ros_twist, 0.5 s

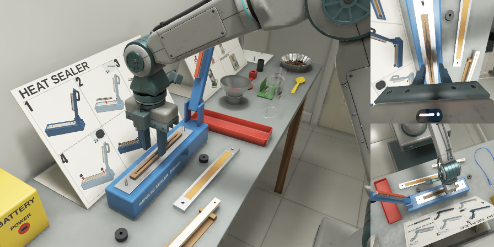R 554 7 108, 0 0 -100, -100 1 0, 33. Camera 204 443 544, 43 -71 -55, -85 -52 0

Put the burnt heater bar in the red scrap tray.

twist: {linear: {x: 0.009, y: 0.001, z: -0.012}, angular: {x: 0.01, y: -0.01, z: 0.02}}
gripper: {position: 0.033}
